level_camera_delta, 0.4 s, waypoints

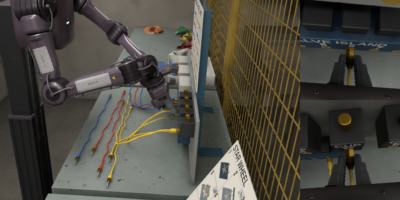R 101 572 1169, 52 86 -4, -7 0 -100, 14. L 112 702 1363, 53 85 -8, -10 -3 -99, 14. Base. Camera 771, 1 42 91, 100 -2 0

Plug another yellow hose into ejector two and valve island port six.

R508498500500500497515 L508498501500499498515 B500500500
